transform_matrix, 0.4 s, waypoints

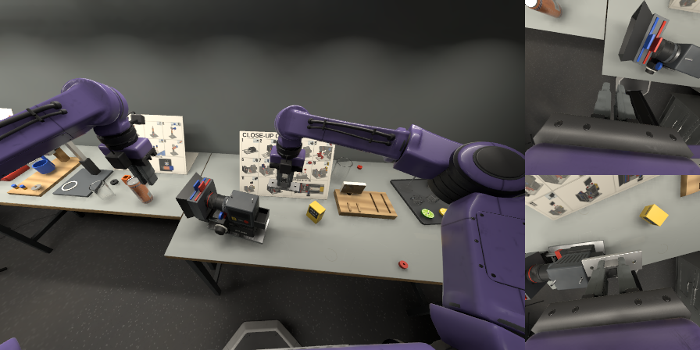R 518 -91 1114, 0 0 -100, -26 -97 0, 22. L 479 299 1185, 0 0 -100, -18 -98 0, 12. Base. Camera 132 -3 1537, 70 -3 -71, -4 -100 0
right matrix: 0.966 -0.258 0.001 0.518 -0.258 -0.966 0.000 -0.091 0.001 -0.001 -1.000 1.114; gripper: 0.022
left matrix: 0.984 -0.176 0.002 0.479 -0.176 -0.984 -0.001 0.299 0.002 0.000 -1.000 1.185; gripper: 0.012
base: 0.000 0.000 0.000

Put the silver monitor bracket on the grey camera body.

right matrix: 0.953 -0.302 -0.002 0.503 -0.302 -0.953 0.001 0.032 -0.002 0.000 -1.000 1.130; gripper: 0.000
left matrix: 0.984 -0.176 0.002 0.479 -0.176 -0.984 -0.002 0.299 0.002 0.001 -1.000 1.185
